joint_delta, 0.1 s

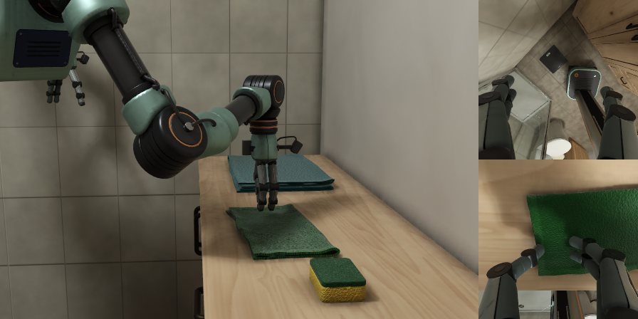R joints 0 34 110 -145 108 -39, 406 -380 36, -2 -2 -100, -64 -77 3, 37, tips 0 -30 145, 12 25 146, -12 24 146. L joints -25 136 122 -62 45 -59, 411 361 215, 0 0 -100, 0 -100 0, 126, tips 0 75 145, 12 -74 147, -12 -74 147. Torso joints 818. Camera -521 -1102 348, 75 64 -19, 65 -76 0

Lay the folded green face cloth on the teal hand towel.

R488522504521487509502t500501501i500504501m500504501
